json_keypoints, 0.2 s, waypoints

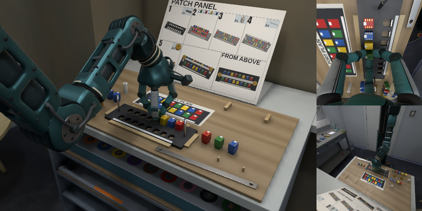R 492 -213 46, 0 -1 -100, -53 85 -1, 15, tips 0 -17 151, 15 9 151, -10 6 149. Base. Camera -177 -289 464, 86 9 -51, 10 -99 0
{"arm": {"points": [491.8, -211.9, 166.2, 501.4, -227.5, 46.4, 483.2, -198.1, 46.1], "thumb": [0.0, -17.2, 151.4], "index": [15.3, 8.8, 151.4], "middle": [-10.4, 6.0, 149.0]}, "base": [0.0, 0.0, 0.000]}

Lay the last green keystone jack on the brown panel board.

{"arm": {"points": [499.9, -202.8, 193.3, 504.7, -211.1, 73.3, 494.1, -193.9, 73.4], "thumb": [0.0, -6.8, 146.9], "index": [2.9, -0.6, 144.0], "middle": [-5.0, 2.6, 146.5]}, "base": [-0.1, 0.0, 0.000]}
